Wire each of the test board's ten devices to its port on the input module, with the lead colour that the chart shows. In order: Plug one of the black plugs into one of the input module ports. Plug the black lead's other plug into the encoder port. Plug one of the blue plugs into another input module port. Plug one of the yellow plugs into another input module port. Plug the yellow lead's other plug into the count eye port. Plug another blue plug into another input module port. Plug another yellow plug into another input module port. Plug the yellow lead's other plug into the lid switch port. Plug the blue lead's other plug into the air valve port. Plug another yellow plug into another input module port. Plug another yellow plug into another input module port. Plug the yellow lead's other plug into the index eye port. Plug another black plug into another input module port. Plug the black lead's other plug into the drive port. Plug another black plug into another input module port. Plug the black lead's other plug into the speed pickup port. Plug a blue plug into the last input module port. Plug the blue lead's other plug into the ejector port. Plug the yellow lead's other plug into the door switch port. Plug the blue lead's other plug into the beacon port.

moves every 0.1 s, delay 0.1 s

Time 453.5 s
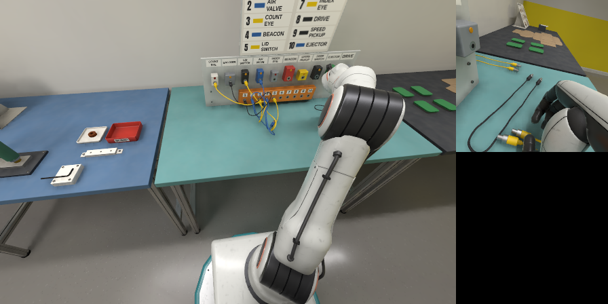C549 R638629429502593538600500493013t524542655i525590656m509562605r486557594l470555585e559545312 E492549

R502504500500498500500
R502503499
R502503499
R503503499
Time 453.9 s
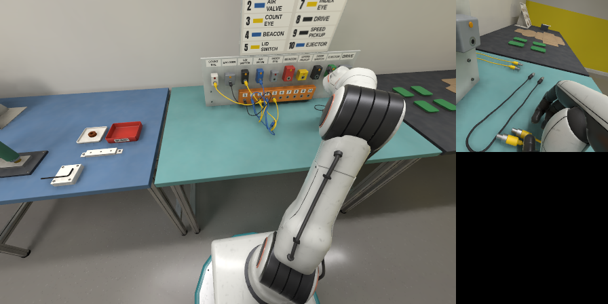C549 R639631429501593538600501495013t524542655i525590656m509562605r486557594l470555585e560546313 E492549

R504503499
R504501499500501500500
R504500499500503500500
R505499499501504500500
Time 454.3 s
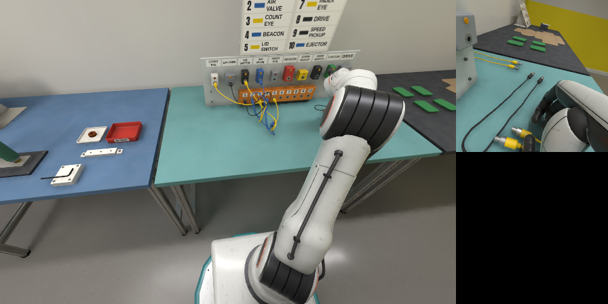C549 R641632429502593538600501493013t524542655i525590656m509562605r486557594l470555585e561547314 E492549

R505499499501503499500
R505500499500504499500
R504500499500505500500
R504500499500505500500
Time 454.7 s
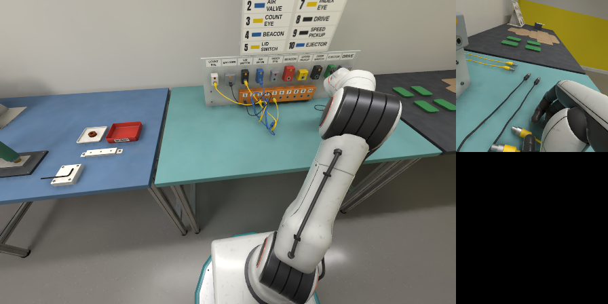C549 R644633429505592538599501487013t524542655i525590656m509562605r486557594l470555585e562548316 E492549

R505499499500505500500
R505500499500506500500
R504500499500507500500
R504500499500507500500
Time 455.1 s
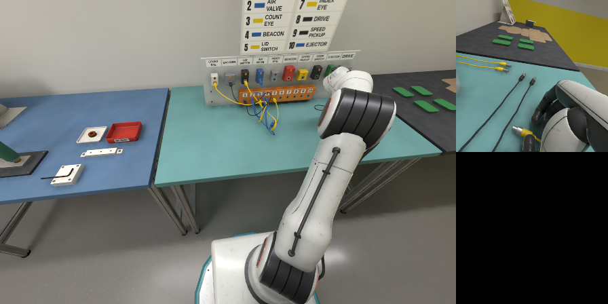C549 R646633429508592537597501478013t524542655i525590656m509562605r486557594l470555585e562550318 E492549

R504500499500507500500
R504501498500507499500
R504499499500506499500
R505499498500506500500
